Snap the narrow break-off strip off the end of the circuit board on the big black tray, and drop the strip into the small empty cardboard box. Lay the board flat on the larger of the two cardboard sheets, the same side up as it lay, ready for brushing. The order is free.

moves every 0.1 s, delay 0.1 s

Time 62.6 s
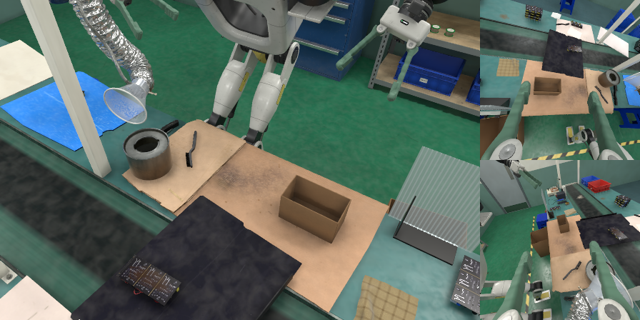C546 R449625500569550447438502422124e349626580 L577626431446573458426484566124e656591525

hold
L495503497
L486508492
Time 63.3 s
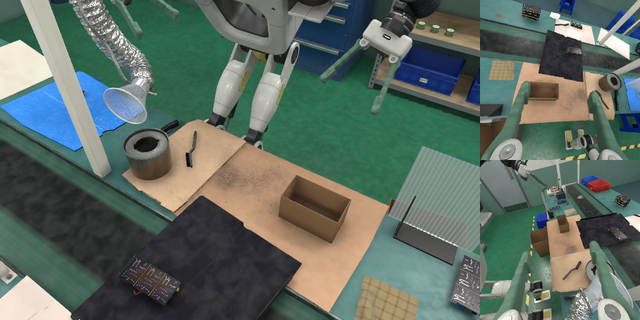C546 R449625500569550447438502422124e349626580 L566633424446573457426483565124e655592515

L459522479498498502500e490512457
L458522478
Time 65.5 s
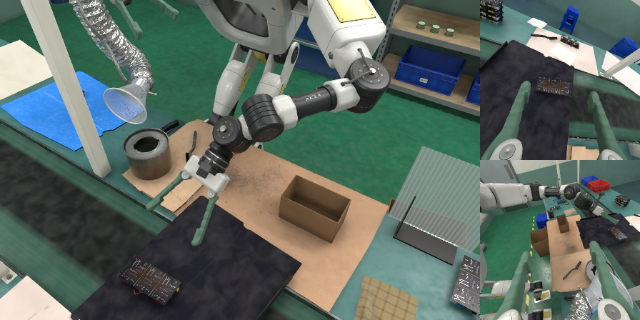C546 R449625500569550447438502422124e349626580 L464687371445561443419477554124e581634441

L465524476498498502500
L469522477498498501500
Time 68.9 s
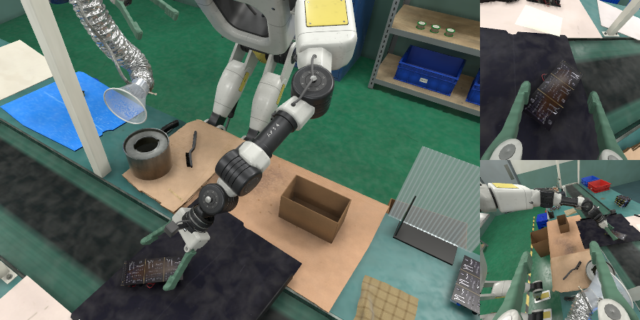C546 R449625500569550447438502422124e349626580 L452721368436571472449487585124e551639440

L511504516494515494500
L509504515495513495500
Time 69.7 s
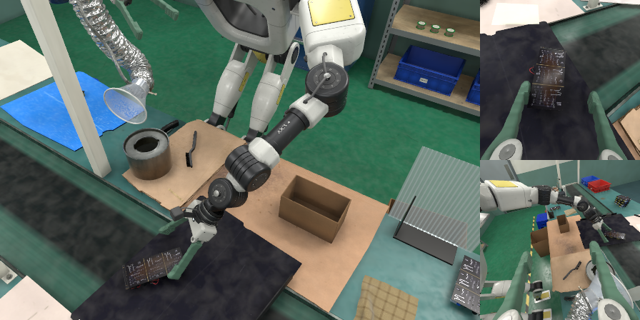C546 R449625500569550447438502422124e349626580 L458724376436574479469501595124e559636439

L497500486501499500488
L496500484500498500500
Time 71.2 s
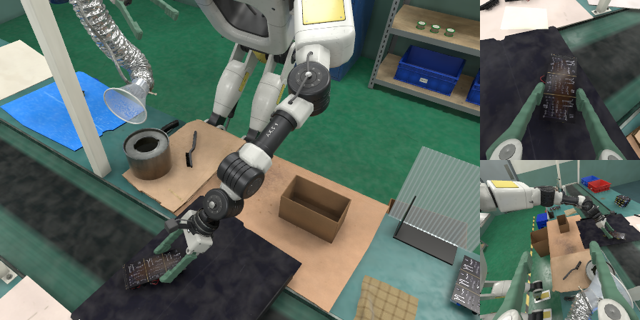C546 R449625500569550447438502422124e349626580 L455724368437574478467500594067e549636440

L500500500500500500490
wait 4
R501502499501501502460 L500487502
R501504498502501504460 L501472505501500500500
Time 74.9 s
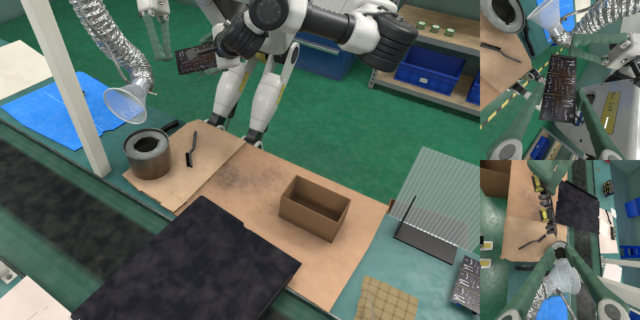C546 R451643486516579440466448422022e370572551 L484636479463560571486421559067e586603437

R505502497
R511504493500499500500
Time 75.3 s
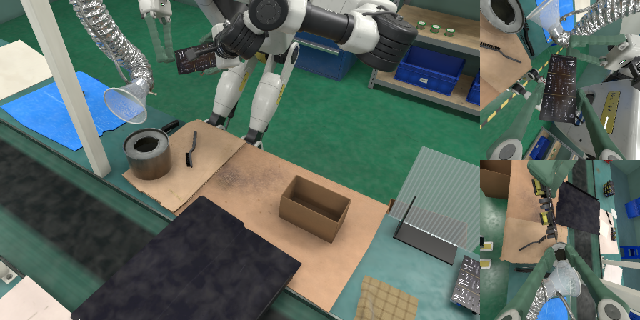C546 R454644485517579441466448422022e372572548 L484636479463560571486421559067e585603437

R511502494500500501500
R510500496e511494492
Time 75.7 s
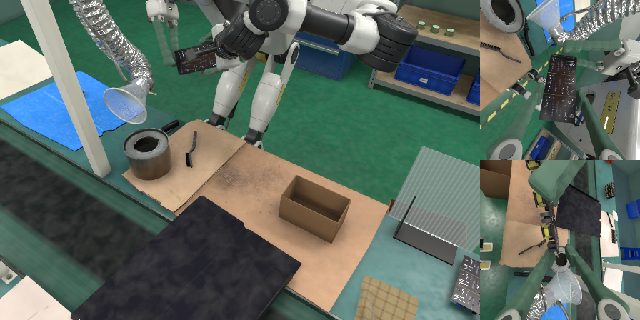C546 R459645482516579441467448421022e377571544 L484636479463560571486421559067e585603437

Re502495501
hold
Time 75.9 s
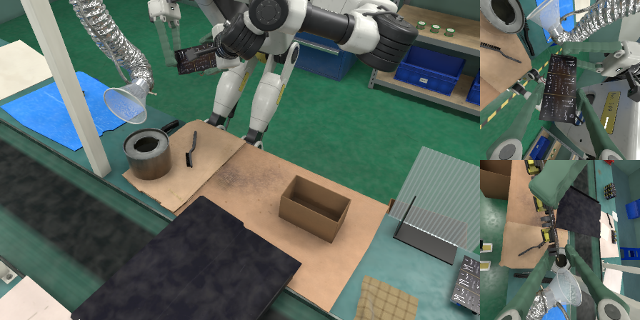C546 R460645481516579441467448421022e379569543 L484636479463560571486421559067e585603437

R500500500
R500500500500500500478
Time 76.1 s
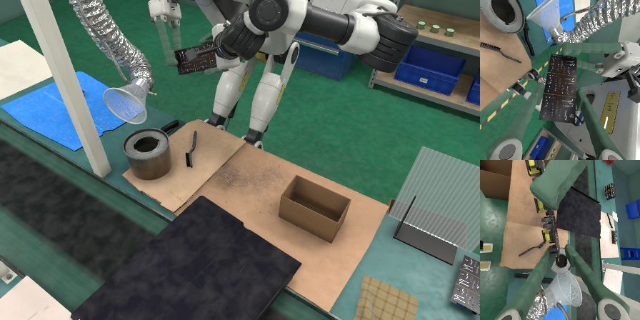C546 R460645481516579441467448421022e379569544 L484636479463560571486421559067e586603437

hold
hold
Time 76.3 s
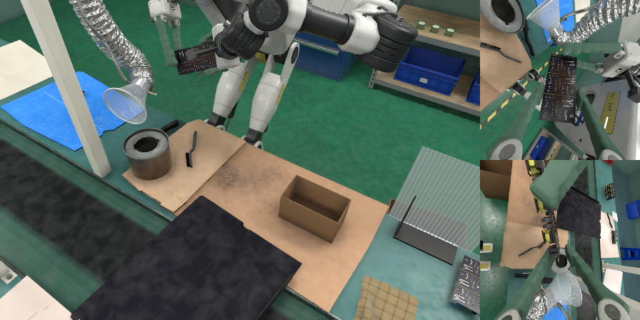C546 R460645481516579441467448421022e379569544 L484636479463560571486421559067e586603437

hold
hold
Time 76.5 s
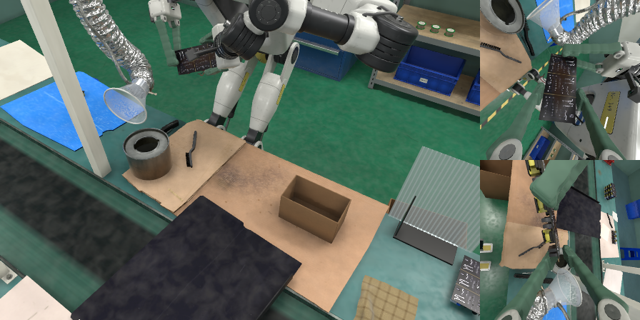C546 R460645481516579441467448421006e379569544 L484636479463560571486421559067e586603437

hold
R500500500500499500500
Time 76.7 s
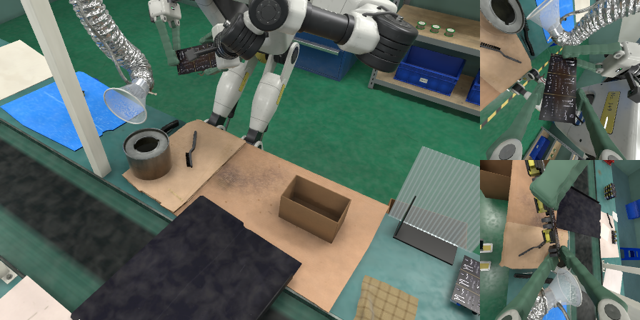C546 R460645481516579441467448421001e379569544 L484636479463560571486421559067e585603437

R500500499499494504500
R499499499497488509500
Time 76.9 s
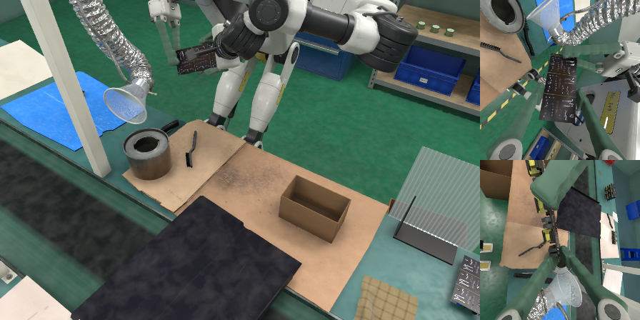C546 R460645481517579441469447421001e379569544 L484636479463560571486421559067e585603437

R499499498497486511500
R500499498497486511500
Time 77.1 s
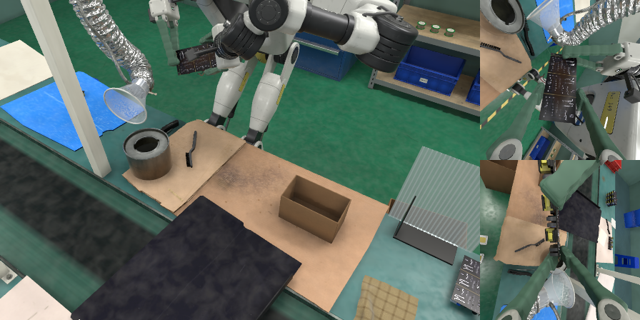C546 R460645481516579441481443420001e379569544 L484636479463560571486421559067e586603437

R500499498497486510500
R500499499497487510500
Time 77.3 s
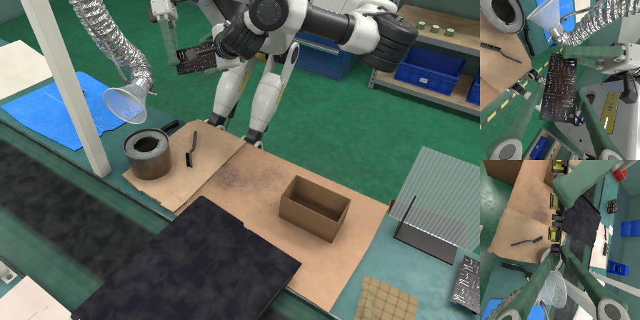C546 R460644481516579441495441420001e379568544 L484636479463560571486421559067e586603437

R500499499498492506500
hold
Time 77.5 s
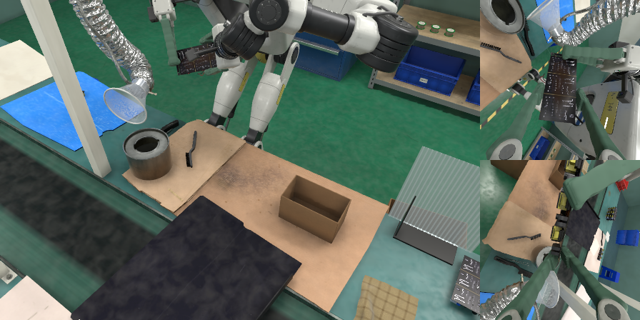C546 R460644480516579441506439421001e379568544 L484636479463560571486421559067e586603437

hold
L508502497e508496502
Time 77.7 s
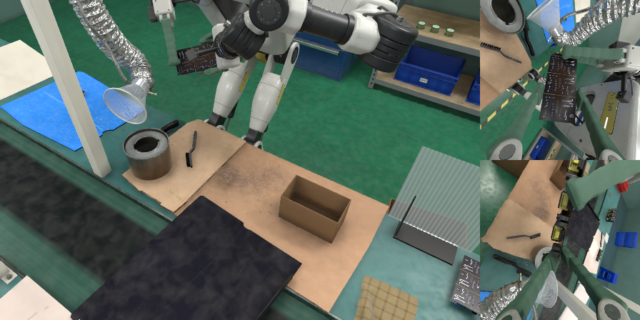C546 R460644480516579441507439421001e379568544 L484636479463560571486421559067e586603437

L517505492
L525512486498500500500
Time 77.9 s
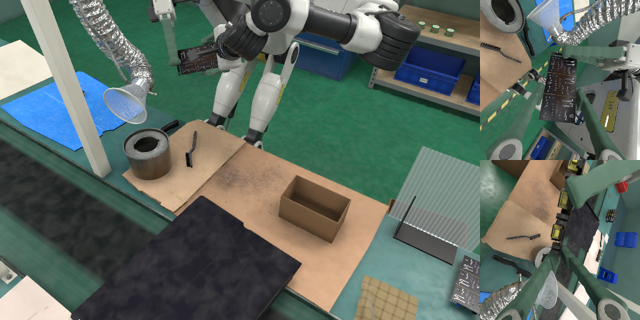C546 R460644480516579441507439421001e379568544 L486637478463559571487421559067e587603438

L528518483495500501500
L529526482491500503500
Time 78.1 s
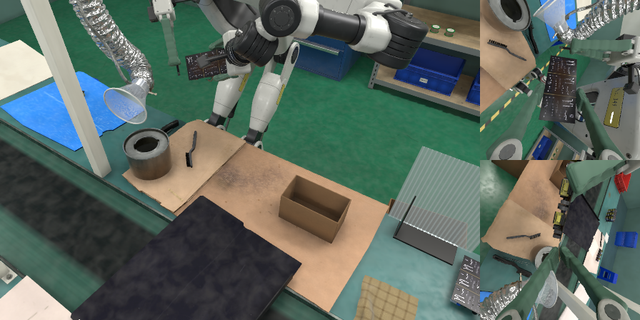C546 R460644480516579441507439421000e379568544 L492640474462561570487422561067e592603439

L527530482487500505500
L525533484486499505500
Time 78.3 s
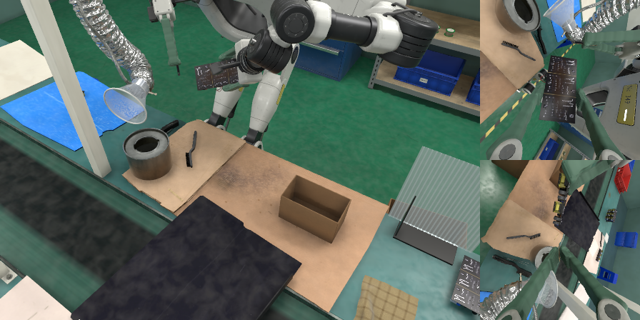C546 R460644480516579441507439421000e379568544 L498646470460565565490426567067e598603442

R501499501 L524534485486499505500
R505495501500501497500 L522534487485499505500
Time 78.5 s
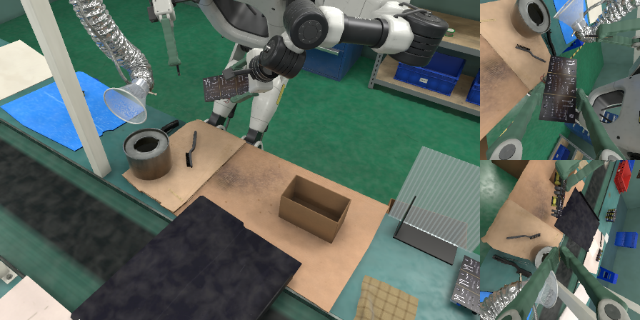C546 R460644480516579441507439421000e379568544 L503654467457570557492434574067e605605445

R510491500500502493500 L519534488485499505500
R513488501500503488500e491504506 L517534489485500506500
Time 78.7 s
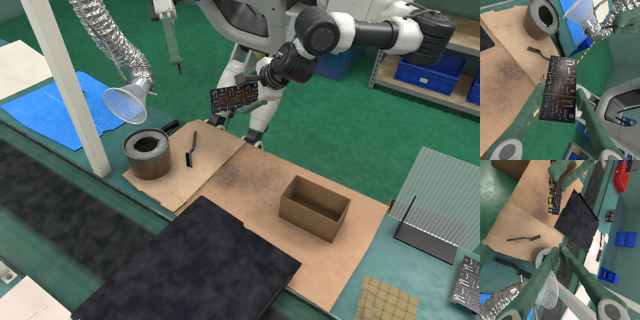C546 R461643480518578440504439421000e379568544 L508662464454574549494442582067e612606449

R516485502500503485500 L516534490485500506500
R517484502500504483500 L515534492486499505500
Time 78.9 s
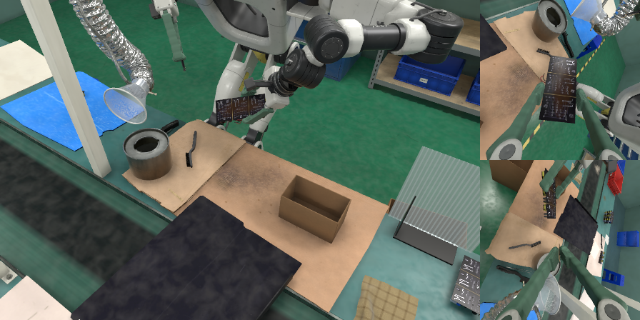C546 R465640481524576440496439421000e377569545 L512670461450577541497452588067e619608454

R517485502501504483500 L515534492486499506500
R516486501501504483500 L514536492485499506500
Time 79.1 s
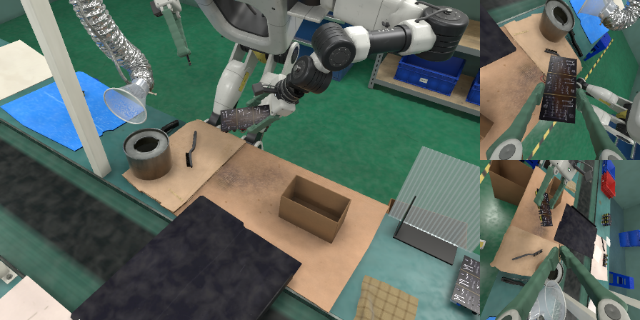C546 R468636481532572439485440421000e374571547 L515677459447579532498461592067e624609458

R516485500500504482500 L513537493485499506500
R515485500500504482500 L512539494486499506500
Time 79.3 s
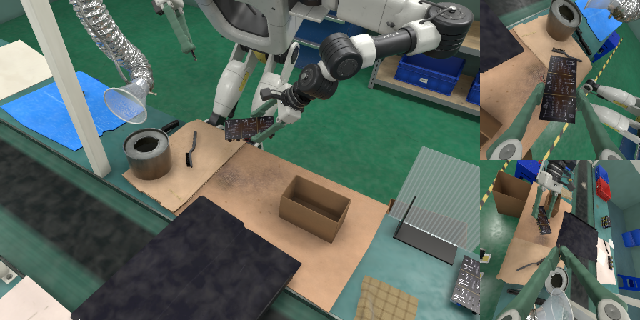C546 R472633481539568438475443422000e372574548 L518686458443579523499472596067e630609463

R515485499500504483500 L511540495486499506500
R515485498500504483500 L510542496486499506500
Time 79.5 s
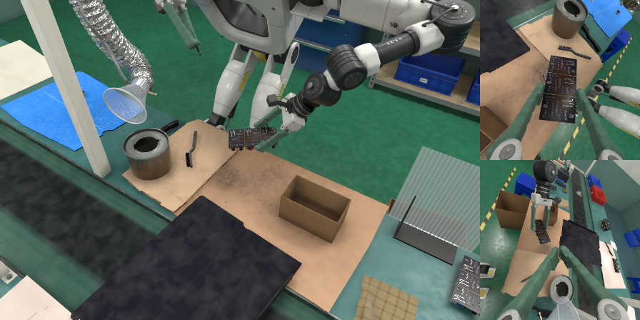C546 R475629481546563437465447423000e369578548 L521695456440579514500482598067e634610468

R516485497500505483500 L509542496487499506500
R515485497500505483500e495517500 L508540497490499504500
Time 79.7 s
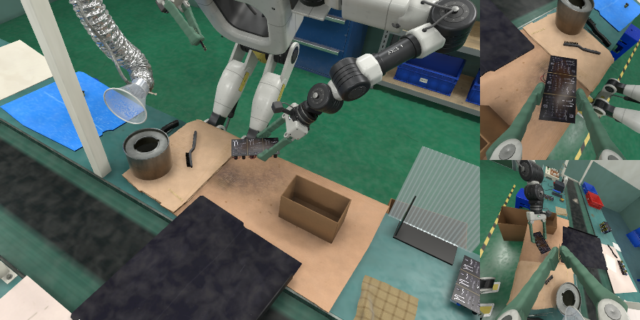C546 R479626481551556435456453424000e368582549 L523704456436577506500493600067e636610471

R515485497499504484500e496516500 L507537498494499502500
R513486498499503487500 L504532499
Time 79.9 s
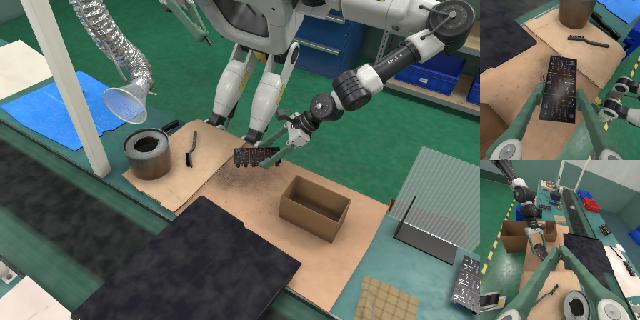C546 R482623480555550433447459426000e367586548 L525713455435576500500499600067e637612472

R512489499500502489500 L501526500
R509491499500502492500 L501519501
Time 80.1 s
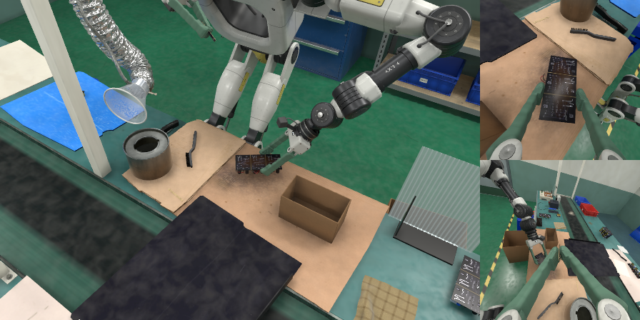C546 R485620479558544432442464427000e367588548 L525720455434575500500500600067e636614471

R506494500500501495500 L500513501
R504496501500500497500 L500507500499500500500
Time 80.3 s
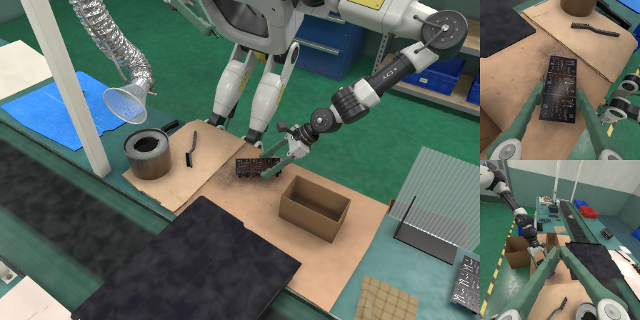C546 R487618479559541431439467428000e367590547 L525723455434575500499500600067e634616469

hold
R500500500
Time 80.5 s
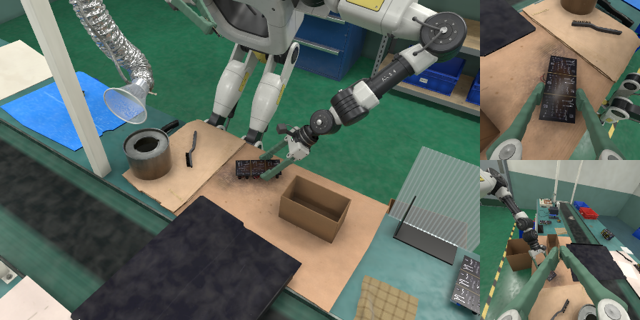C546 R488617479560540431438468428000e367591547 L525725455434575499500501600067e634617469

hold
L500500500500500500523
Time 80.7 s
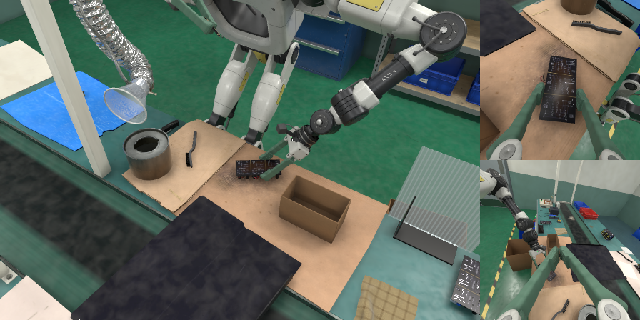C546 R487617479560540431438468428000e367591547 L525725455434575499499501600067e634617469

hold
hold
